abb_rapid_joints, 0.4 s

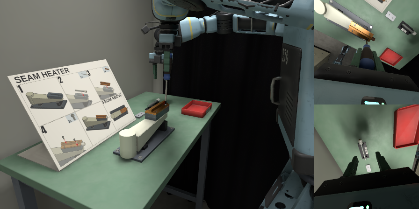R joints 103 36 -111 60 -77 78 -62, 578 -337 1010, -1 0 -100, -99 10 1, 52. L joints 111 -5 -101 66 -72 84 80, 460 -85 1106, 1 -1 -100, 18 -98 1, 29. Torso joints 519. Base. Camera 206 681 1239, 34 -88 -33, -93 -36 1
T_ROB_R: MoveAbsJ [102.7,35.5,-110.8,59.6,-76.6,77.8,-62.3], vmax, fine, tool0;
T_ROB_R: g_MoveTo 52.4;
T_ROB_L: MoveAbsJ [111.2,-5.2,-101.3,66.3,-72.4,84.0,79.6], vmax, fine, tool0;
T_ROB_L: g_MoveTo 29.2;
Set_torso [518.8];
Set_base [0.0,0.0,0.0];

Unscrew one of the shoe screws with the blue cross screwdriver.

T_ROB_R: MoveAbsJ [102.7,35.5,-110.7,59.4,-76.6,77.9,-62.4], vmax, fine, tool0;
T_ROB_L: MoveAbsJ [113.0,-6.4,-105.0,65.4,-69.2,81.7,126.5], vmax, fine, tool0;
T_ROB_L: g_MoveTo 0.2;
Set_base [0.2,0.0,0.0];
